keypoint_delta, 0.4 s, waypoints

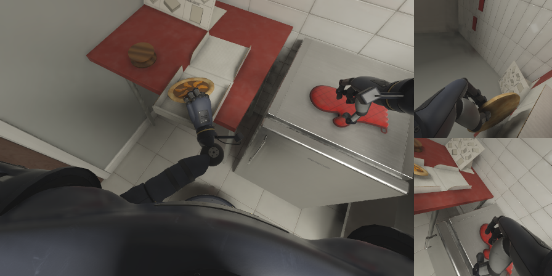R 370 437 286, 0 100 0, 1 0 100, 28, tips 16 17 106, 16 77 108, 6 44 74, -10 40 66, -21 39 60. L -33 535 402, -30 45 85, 5 89 -45, 7, tips 14 -28 123, 20 -51 125, 5 -50 125, -12 -49 121, -27 -49 109. Base. Head 11 66. Camera 1498, 0 91 41, 100 0 0

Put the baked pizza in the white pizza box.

R500500500t500500500i500500500m500500500r500500500l500500499 L498515504505510494504524490t498473491i499523488m500503498r501507496l500500500
